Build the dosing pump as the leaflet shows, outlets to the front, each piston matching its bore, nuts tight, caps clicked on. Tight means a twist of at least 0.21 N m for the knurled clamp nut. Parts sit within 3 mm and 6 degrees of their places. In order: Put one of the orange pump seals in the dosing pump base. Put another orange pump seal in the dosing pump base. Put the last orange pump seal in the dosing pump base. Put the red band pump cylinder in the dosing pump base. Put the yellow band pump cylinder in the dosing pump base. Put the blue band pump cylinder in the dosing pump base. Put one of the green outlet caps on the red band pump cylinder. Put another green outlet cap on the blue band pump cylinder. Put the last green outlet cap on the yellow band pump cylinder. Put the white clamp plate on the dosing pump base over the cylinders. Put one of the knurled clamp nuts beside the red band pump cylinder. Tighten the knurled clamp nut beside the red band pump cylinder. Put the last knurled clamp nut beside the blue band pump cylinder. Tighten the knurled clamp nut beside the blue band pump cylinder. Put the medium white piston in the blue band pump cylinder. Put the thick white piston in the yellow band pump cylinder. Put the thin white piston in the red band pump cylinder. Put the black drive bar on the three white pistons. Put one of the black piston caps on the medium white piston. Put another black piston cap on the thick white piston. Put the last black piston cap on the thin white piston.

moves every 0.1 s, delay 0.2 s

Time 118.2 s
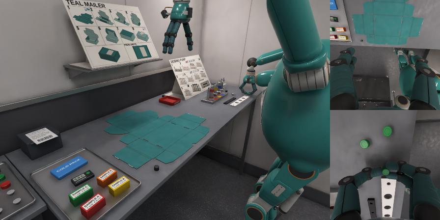C522 R652608596500600500578500438005t500487628i512510630m488508630e718522571 L513513436501600500562499578126t500575645i512426647m488426647e563467382

R475488489500516500500i500495498
R471491487500518500500i500495497
R470492486500519500500
R469493486500519500500
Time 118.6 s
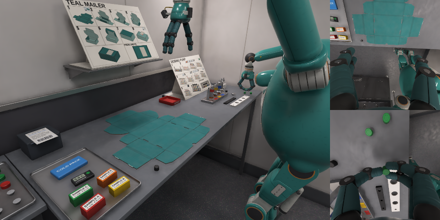C522 R644600592500600500567500426004t500488629i512509631m488508630e714523573 L513513436501600500562499578126t500575645i512426647m488426647e563467382

R469493486501519500500e475511508
R469493486501519500500
R469492487500519500500
R469493486500519501500
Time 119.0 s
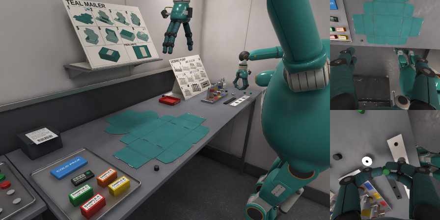C522 R633597587500600500547500412004t500488629i512509631m488508630e705529576 L513513436501600500562499578126t500575645i512426647m488426647e563467382

R469493486500518501500
R469493486500518500500
R469492486501519500500
R469492486501519500500
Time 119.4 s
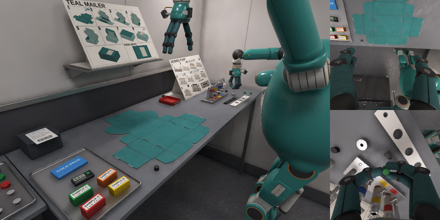C522 R618594580500600500517500401004t500488629i512509631m488508631e693533579 L513513436501600500562499578126t500575645i512426647m488426647e563467382

R469493486500519501500
R469493486500518501500
R470493486501518500500
R469492486501519501500
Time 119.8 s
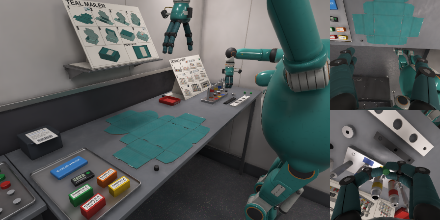C522 R604590574500600500489500401004t500488629i512509631m488508631e679537579 L513513436501600500562499578126t500575645i512426647m488426647e563467382

R470492486500518501500
R475494489500515501500i500494496m500495497
R482496492500511500500
R490497495500506500500
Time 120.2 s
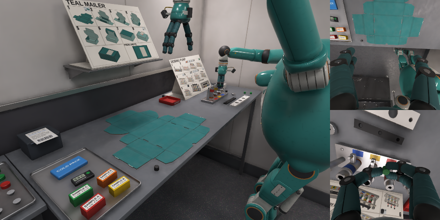C522 R591587568500600500462500407004t500488629i512509631m488508631e665538577 L513513436501600500562499578126t500575645i512426647m488426647e563467382

hold
R500500500
hold
hold
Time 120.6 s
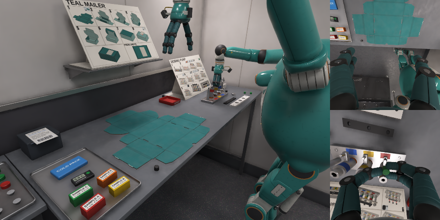C522 R586586565500600500452500412004t500488629i512509631m488508630e659538576 L513513436501600500562499578126t500575645i512426647m488426647e563467382

R501510500498500501500
R501519500495500503500
R502519500
R501514500497500502500
R500511500
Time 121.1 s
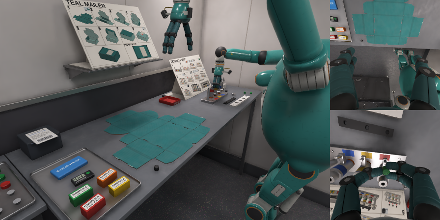C522 R586589565499600498453498412004t500488629i512509631m488508630e661540576 L513513436501600500562499578126t500575645i512426647m488426647e563467382

R500510500
R500511500
R500512500
R500508500
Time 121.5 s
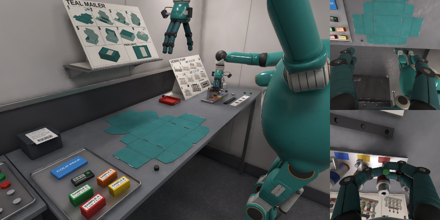C522 R586595565496600494453493412004t500488629i512509630m488508630e663543576 L513513436501600500562499578126t500575645i512426647m488426647e563467382

hold
hold
hold
hold
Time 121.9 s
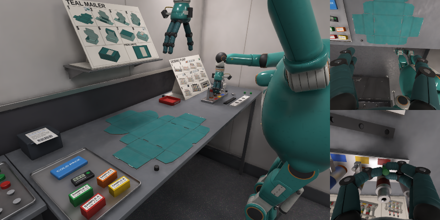C522 R586597565496600494453493412004t500488629i512509630m488507629e663544576 L513513435501600500562499578126t500575645i512426647m488426647e563467382

hold
R499501501
R499499501t500505498m500497499
R500497501
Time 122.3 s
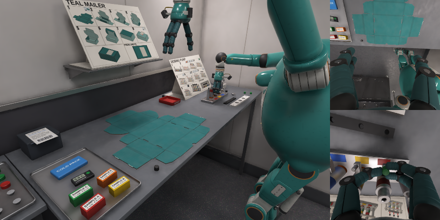C522 R586598565496600494453493412004t500488629i512509630m488507629e663545576 L513513436501600500562499578126t500575645i512426647m488426647e563467382

R500495501
hold
hold
Ri500493496m500495497
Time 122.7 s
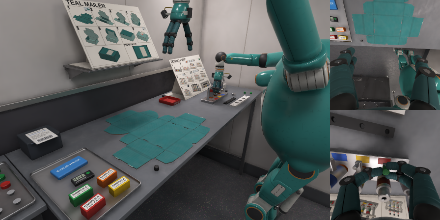C522 R586597566496600494453493412004t500488629i512509630m488508631e663544576 L513513436501600500562499578126t500575645i512426647m488426647e563467382

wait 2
R500500499
R500501499
hold
Rt500504498i500495497m500496498
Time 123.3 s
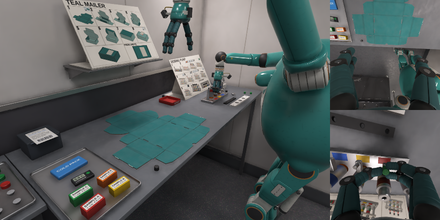C522 R586596565496600494453493412004t500488629i512509630m488508631e663544576 L513513436501600500562499578126t500575645i512426647m488426647e563467382

Rt500501499i500498499m500499499
Rt500499500i500501500m500501500
Rt500498500i500502500m500502500
Rt500497500i500504500m500504500
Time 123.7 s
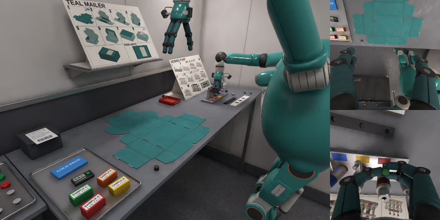C522 R586597565496600494453493412004t500487629i512509630m488508631e663544576 L513513436501600500562499578126t500575645i512426647m488426647e563467382

Rt500496500i500505500m500505500
Rt500496500i500506500m500508500
Rt500498500i500504500m500506500
Ri500502500m500503500
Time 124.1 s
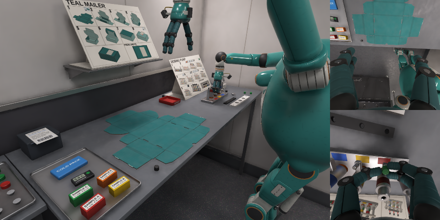C522 R586597565496600494453493412011t500484630i512513631m488511631e663544576 L513513436501600500562499578126t500575645i512426647m488426647e563467382

hold
Rt500501500
hold
R500499500
R500490500
R500481500
